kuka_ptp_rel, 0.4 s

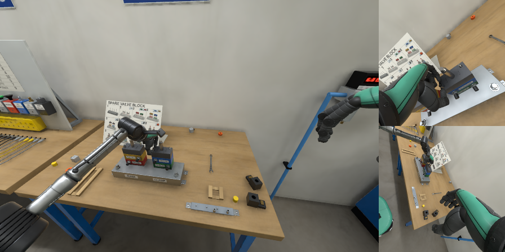R joints 96 113 -50 132 123 -85 -2, 269 -331 445, -1 0 -100, 87 50 -1, 62, tips 15 8 124, 21 85 125, 4 85 125, -13 85 122, -28 88 109. L joints 56 25 -47 81 37 -71 23, 620 104 162, 0 0 -100, -97 26 0, 12, tips 18 -28 106, 17 -66 107, 7 -44 74, -10 -40 66, -22 -39 59. Torso joints 320. Base. Camera 115 -11 600, 85 -10 -52, -11 -99 1

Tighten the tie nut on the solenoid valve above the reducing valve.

R: GRIP(62.1)
L: PTP_REL {A1 0.03, A2 -0.49, A3 -0.01, A4 0.11, A5 -1.70, A6 -1.18, A7 2.98}
L: GRIP(4.8)
L: SET_thumb({thumb_x -0.8, thumb_y -4.6, thumb_z 0.1})
L: SET_index({index_x 1.2, index_y 5.1, index_z 0.3})
